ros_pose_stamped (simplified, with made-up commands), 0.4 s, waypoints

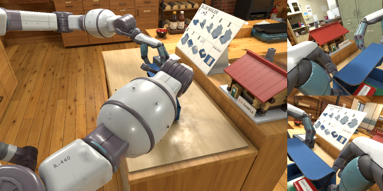R 829 -137 948, 3 44 -90, 78 55 29, 27, tips 22 34 153, 30 82 154, 6 81 154. L 816 56 949, 8 -43 -90, -84 45 -29, 27, tips 21 -34 154, 30 -82 155, 5 -81 155. Base. Camera 538 -760 1388, 21 79 -57, 96 -26 -1
right_pose: {position: {x: 0.8286, y: -0.1366, z: 0.9483}, orientation: {x: -0.428, y: -0.876, z: -0.208, w: 0.085}}
right_gripper: {position: 0.0266}
right_thumb: {thumb_x: 0.0218, thumb_y: 0.0345, thumb_z: 0.1528}
right_index: {index_x: 0.0299, index_y: 0.0816, index_z: 0.1541}
right_middle: {middle_x: 0.0060, middle_y: 0.0814, middle_z: 0.1541}
left_pose: {position: {x: 0.8159, y: 0.0560, z: 0.9493}, orientation: {x: 0.477, y: -0.849, z: 0.214, w: 0.074}}
left_gripper: {position: 0.0272}
left_thumb: {thumb_x: 0.0214, thumb_y: -0.0343, thumb_z: 0.1535}
left_index: {index_x: 0.0299, index_y: -0.0822, index_z: 0.1548}
left_middle: {middle_x: 0.0054, middle_y: -0.0814, middle_z: 0.1545}
base: {forward: 0.0000, left: 0.0000, turn_left: 0.000}

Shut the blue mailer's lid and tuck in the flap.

right_pose: {position: {x: 0.8267, y: -0.1369, z: 0.9465}, orientation: {x: -0.425, y: -0.877, z: -0.211, w: 0.076}}
right_gripper: {position: 0.0259}
right_thumb: {thumb_x: 0.0231, thumb_y: 0.0346, thumb_z: 0.1537}
left_pose: {position: {x: 0.8147, y: 0.0561, z: 0.9481}, orientation: {x: 0.474, y: -0.851, z: 0.217, w: 0.063}}
left_gripper: {position: 0.0267}
left_thumb: {thumb_x: 0.0231, thumb_y: -0.0345, thumb_z: 0.1526}
left_index: {index_x: 0.0299, index_y: -0.0826, index_z: 0.1549}
base: {forward: 0.0000, left: -0.0001, turn_left: 0.000}
